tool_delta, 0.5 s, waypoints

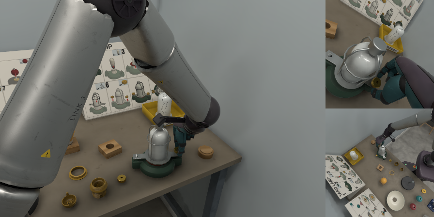R 80 492 600, 0 100 1, -17 -1 98, 17, tips 16 25 125, 15 68 126, 6 45 70, -10 42 61, -22 41 56. Camera 558, 3 50 86, 100 -6 0

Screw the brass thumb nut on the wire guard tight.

R500500500500500500483t487513500i512486499m500500499l500500500
